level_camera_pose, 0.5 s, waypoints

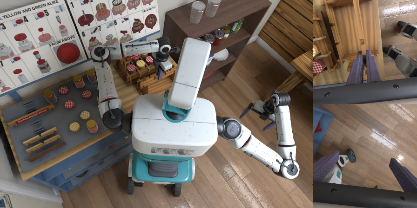R 620 1046 476, 0 100 0, 84 0 -54, 128. L 94 1017 739, -1 100 -1, 53 0 -85, 8. Base. Camera 2054, 7 88 48, 100 -8 0
R655761369500600500584500446128 L523754435499600499553500415008 B500500500

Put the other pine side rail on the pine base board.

R655761369500600500585500447128 L538772434500600500554500416000
